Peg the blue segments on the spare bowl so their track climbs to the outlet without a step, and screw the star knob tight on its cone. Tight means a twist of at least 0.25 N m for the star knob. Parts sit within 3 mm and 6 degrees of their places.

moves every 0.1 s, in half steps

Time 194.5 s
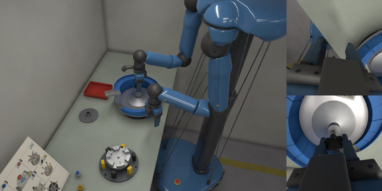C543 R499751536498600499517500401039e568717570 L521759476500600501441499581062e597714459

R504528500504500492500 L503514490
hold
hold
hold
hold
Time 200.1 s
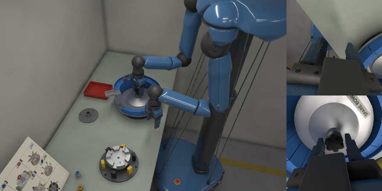C543 R499758536500600500563500422052e569717570 L521761476500600501441499581062e598714459

R500500500
R500500500500484500500
R500500500500452500500
R500500500500424500500
R500500500500408500500
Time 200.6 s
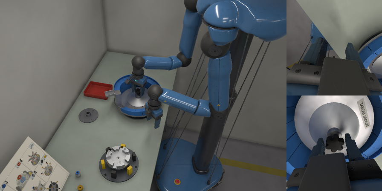C543 R499759536500600500589500455052e569717570 L521760476500600501441499581062e598714459

R502500500500402500500
R502498500500400500500
R500498500500398500500
R500500500500398500500
R500500500500400500500
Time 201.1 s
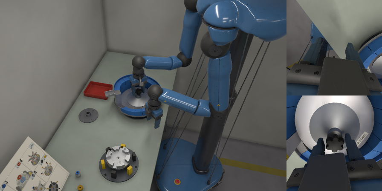C543 R499758536500600500588500548052e569717570 L521761476500600501441499581062e598714459

R502500500500400500500
R502500500500398500500
R500500500500398500500
R500500500500400500500
R500500502500400500500
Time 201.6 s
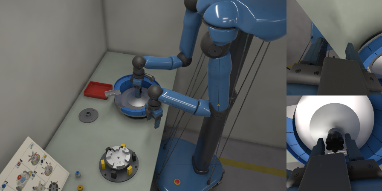C543 R499759536499600500510500599052e569717570 L521761476500600501441499581062e598714459

R500500502500400500500
R500498500500398500500
R500498500502398500500
R500500500502400500500
R500500500500400500500
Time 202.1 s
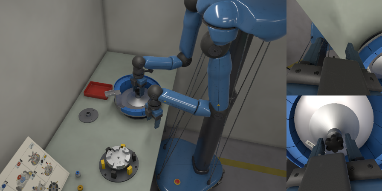C543 R499758536500600500424500565052e569717570 L521761476500600501441499581062e598714459

R500500500500398500500
R500500500500398500500
R500500500500400500500
R500500500500400500500
R500500500500400500500
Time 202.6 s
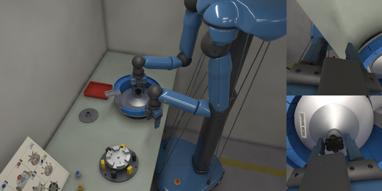C543 R499759536500600500403500474052e569717570 L521761476500600501441499581062e598714459

R500498500500398500500
R500498500500398500500
R500500500500404500500
R502500500500416500500
R502500500500440500500
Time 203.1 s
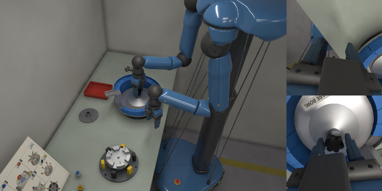C543 R499758536501600500458500409052e569717570 L521761476500600501441499581062e598714459

R500500500500472500500
hold
hold
R500500500500500500460
R500500500500500500460
R500498500500500500460
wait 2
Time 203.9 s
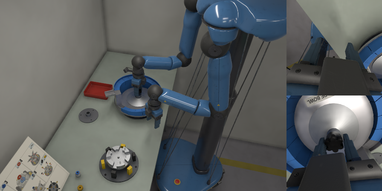C543 R499758536501600500464500407039e569717570 L521761476500600501441499581062e598714459

R500500500500500500461
R500500500500506500500
R500500500500534500500
R500500500500564500500
R500500500500584500500
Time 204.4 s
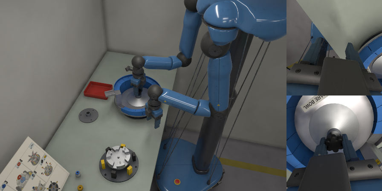C543 R499758536501600500442500419039e569717570 L521761476500600501441499581062e598714459

R500500500500596500500
R500500498500600500500
R500500498500600500500
R500500498500600500500
R500500498500602500500
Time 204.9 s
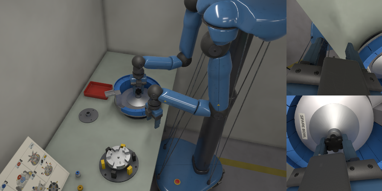C543 R499758536500600500400500499039e569717570 L521760476500600501441499581062e598714459

R500500498500602500500
R500500500500602500500
R500500500500600500500
R500500500500600500500
R500500498500602500500
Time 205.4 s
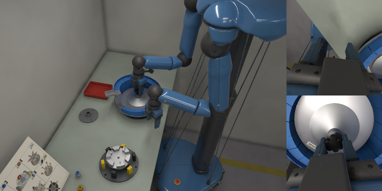C543 R499758536500600500442500582039e569717570 L521761476500600501441499581062e598714459

R498500500500602500500
R498500500500600500500
R498500500500600500500
R498500500500602500500
R498500500500602500500
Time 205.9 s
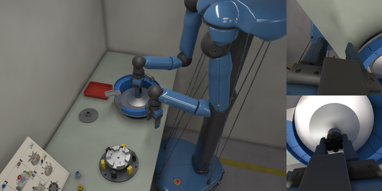C543 R499759536500600500535500594039e569717570 L521760476500600501441499581062e598714459

R500500500500602500500
R500500500500602500500
R500500500500600500500
R500500500500600500500
R500500500500602500500
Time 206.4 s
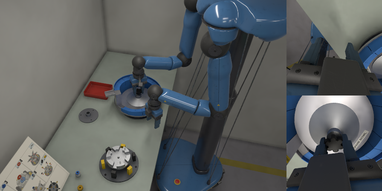C543 R499759536500600500597500524039e569717570 L521761476500600501441499581062e598714459

R500500500500602500500
R500502500500600500500
R500502500500598500500
R500502500500592500500
R500502500500576500500
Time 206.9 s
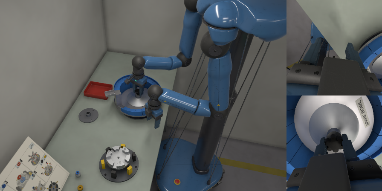C543 R499759536500600500577500436039e569717570 L521760476500600501441499581062e598714459

R500502500500544500500
R500500500500516500500
hold
hold
R500500500500500500514
R500500500500500500513
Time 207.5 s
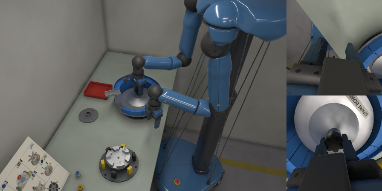C543 R499759536500600500563500422039e569717570 L521761476500600501441499581062e598714459

hold
hold
hold
hold
R500500500500494500500
R500500500500466500500
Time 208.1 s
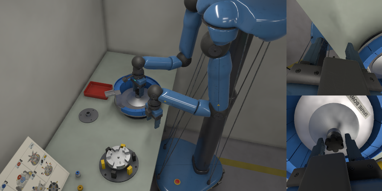C543 R499759536500600500564500423052e569717570 L521761476500600501441499581062e598714459

R500500500500436500500
R500500500500416500500
R502500500500404500500
R502500500500400500500
R500500500500400500500
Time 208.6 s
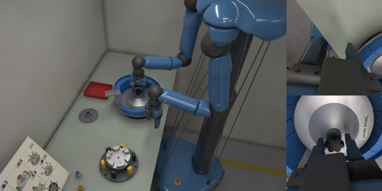C543 R499759536500600501600500492052e569717570 L521761476500600501441499581062e598714459

R500498500500400500500
R500498500500398500500
R500500500500398500500
R500500500500400500500
R500500500500400498500
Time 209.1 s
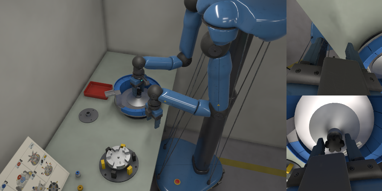C543 R499759536499600500563500578052e569717570 L521761476500600501441499581062e598714459

R500500500500398500500
R500500500500398500500
R500500500500400500500
R500500500500400500500
R500500500500398500500
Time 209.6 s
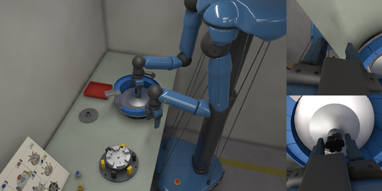C543 R499759536500600500472500596052e569717570 L521761476500600501441499581062e598714459

R500498500500398500500
R500498500500400500500
R500500500500400500500
R500500500500400500500
R500500500500398500500
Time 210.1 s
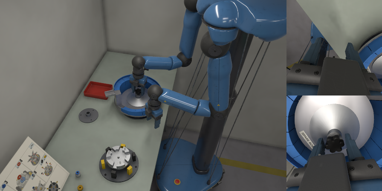C543 R499759536500600499405500531052e569717570 L521761476500600501441499581062e598714459

R500500500500398500500
R500500500500400502500
R500498500500400502500
R502498500500400500500
R500500500500400500500
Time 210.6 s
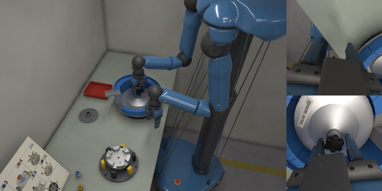C543 R499759536500600499420500440052e569717570 L521761476500600501441499581062e598714459

R500500500500408500500
R500500500500424500500
R500500500500456500500
hold
hold
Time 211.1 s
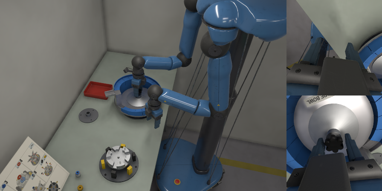C543 R499759536501600500464500407052e569717570 L521761476500600501441499581062e598714459

hold
R500500500500500500460
R500500500500500500460
R500498500500500500460
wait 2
R500500500500500500460
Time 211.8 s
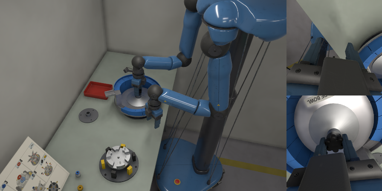C543 R499759536501600500464500407039e569717570 L521760476500600501441499581062e598714459

hold
hold
R500500500500518500500
R500500500500548500500
R500500500500576500500
R500500500500592500500
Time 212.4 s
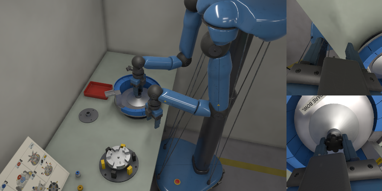C543 R499759536500600500435500424039e569717570 L521761476500600501441499581062e598714459

R500500500500598500500
R500500498500600500500
R500500498500602500500
R500500498500602500500
R500500498500600500500
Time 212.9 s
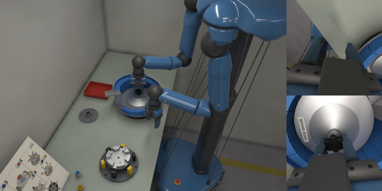C543 R499759536500600500400500509039e569717570 L521760476500600501441499581062e598714459

R500500498500600500500
R500500500500602500500
R500500500500602500500
R500500500500602500500
R500500500500600500500
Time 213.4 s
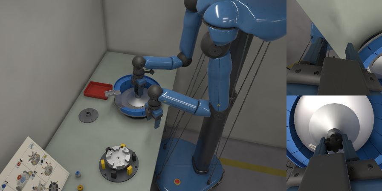C543 R499759536499600500451500587039e570717570 L521761476500600501441499581062e598714459

R498500500500600500500
R498500500500602500500
R498500500500602500500
R498502500500600500500
R500502500500600500500
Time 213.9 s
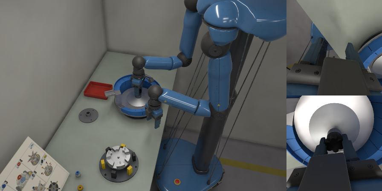C543 R499759536500600500543500590039e569717570 L521760476500600501441499581062e598714459

R500502500500602500500
R500502500500602500500
R500502500500602500500
R500502500500602500500
R500502500500600500500
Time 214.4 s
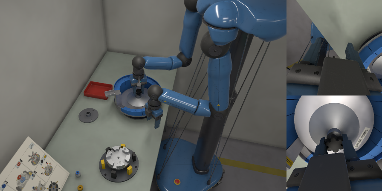C543 R499759536500600501599500515039e569717570 L521761476500600501441499581062e598714459

R500502500500600500500
R500502500500602500500
R500502500500596500500
R500502500500586500500
R500502500500562500500
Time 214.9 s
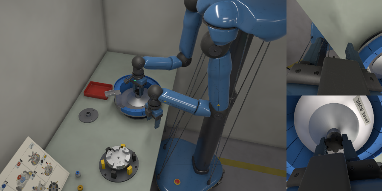C543 R499759536501600500572500431039e569717570 L521761476500600501441499581062e598714459

R500502500500528500500
hold
hold
R500502500500500500515
R500502500500500500513
hold
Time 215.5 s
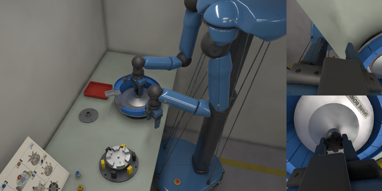C543 R499759536501600500563500422044e569717570 L521761476500600501441499581062e598714459

hold
R500498500500494500500
R502498500500466500500
R502500500500436500500
R500500500500416500500
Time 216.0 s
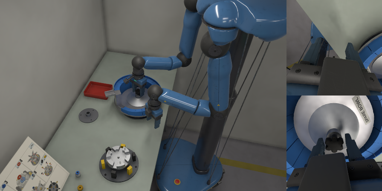C543 R499759536501600501580500440052e569717570 L521760476500600501441499581062e598714459

R500500500500404500500
R500500500500400500500
R500500500500398500500
R500498500498398500500
R500498500498400500500
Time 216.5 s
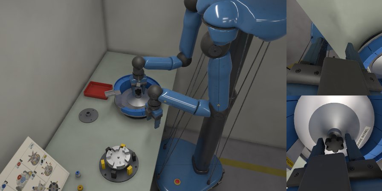C543 R499759536500600500595500531052e569717570 L521761476500600501441499581062e598714459

R500500502500400500500
R500500500500398500500
R500500500500400500500
R500500500500400500500
R500500500500400500500
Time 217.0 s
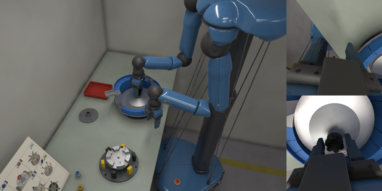C543 R499759536500600500529500596052e569717570 L521761476500600501441499581062e598714459

R500500500500400500500
R500500500500398500500
R500498500500398500500
R500498500500400500500
R500500500500400502500
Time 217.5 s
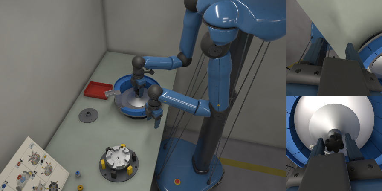C543 R499759536500600500438500578052e569717570 L521761476500600501441499581062e598714459

R500500500500398502500
R500500500500398500500
R500500500500400500500
R500500500500400500500
R502500500502398500500
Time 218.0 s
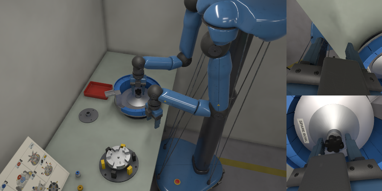C543 R499759536500600499400500493052e569717570 L521761476500600501441499581062e598714459

R500498500500398500500
R500498500500400500500
R500500500500402502500
R502500500500410500500
R500500500500424500500
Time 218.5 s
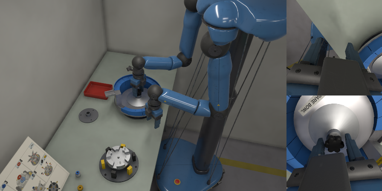C543 R499759536500600500446500416052e569717570 L521761476500600501441499581062e598714459

R500500500500454500500
hold
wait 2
R500500500500500500460
R500500500500500500460
R500498500500500500460
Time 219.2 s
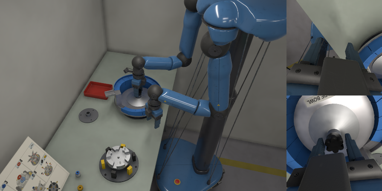C543 R499759536500600500464500407052e569717570 L521761476500600501441499581062e598714459

hold
R500500500500500500460
R500500500500500500490
R500500500500518500490
R500500500500550500490
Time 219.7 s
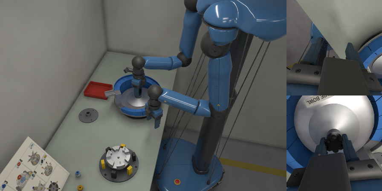C543 R499759536500600500459500409039e569717570 L521761476500600501441499581062e598714459

R500500500500576500500
R500500500500590500500
R500500500500598500500
R500500500500602500500
R500500500500602500500
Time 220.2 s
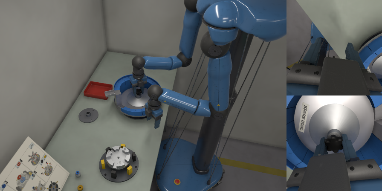C543 R499759536500600500404500471039e569717570 L521761476500600501441499581062e598714459

R500500500500600500500
R500500500500600500500
R500500500500602500500
R500500500500602500500
R500500500500600500500
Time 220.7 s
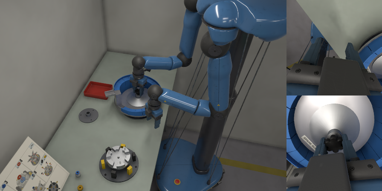C543 R499759536500600500422500562039e569717570 L521761476500600501441499581062e598714459

R500500500500600500500
R500500500500602500500
R500500500500602500500
R500500500500600500500
R500500500500600500500
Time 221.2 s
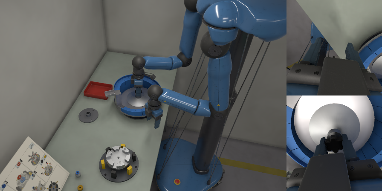C543 R499759536500600500506500600039e569717570 L521761476500600501441499581062e598714459

R500500500500602500500
R500500500500602500500
R500500500500600500500
R500500500500602500500
R500500500500602500500
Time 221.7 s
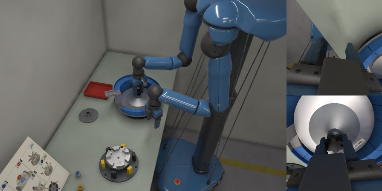C543 R499759536500600500586500551039e569717570 L521761476500600501441499581062e598714459

R500500500500600500500
R500500500500600500500
R500500500500602500500
R500500500500602500500
R500500500500596500500
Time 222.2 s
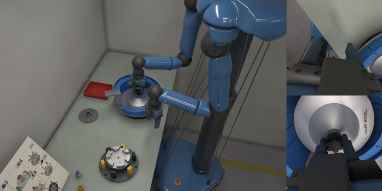C543 R499759536500600500591500458039e569717570 L521761476500600501441499581062e598714459

R500500500500586500500
R500500500500562500500
R500500500500528500500
hold
hold
